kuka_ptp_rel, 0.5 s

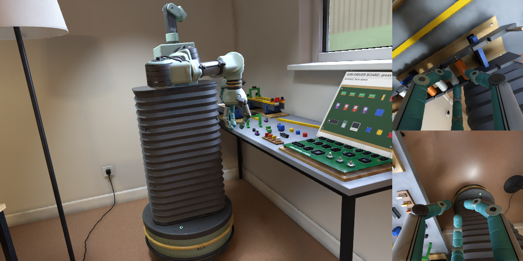R joints 101 125 -103 136 -129 110 14, 141 -492 836, 1 7 -100, -78 62 3, 30, tips 0 -23 147, 20 12 147, -20 12 147. L joints 75 27 -80 128 -142 125 -35, 353 78 838, -1 -1 -100, -1 -100 1, 29, tips 0 24 146, 17 -12 145, -18 -12 145. Torso joints 288. Base. Camera -276 -1470 1093, 24 94 -24, 96 -27 -10

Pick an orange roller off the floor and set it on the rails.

R: PTP_REL {A1 -0.03, A2 -0.01, A3 0.09, A4 -0.11, A5 0.08, A6 0.04, A7 -0.12}
R: GRIP(29.9)
L: PTP_REL {A1 2.57, A2 19.33, A3 4.08, A4 3.42, A5 5.50, A6 -2.73, A7 -13.84}
L: GRIP(34.9)
L: SET_thumb({thumb_x 0.0, thumb_y 1.4, thumb_z 0.1})
L: SET_index({index_x 2.7, index_y -0.6, index_z 0.9})
L: SET_middle({middle_x -1.2, middle_y -0.4, middle_z 0.7})
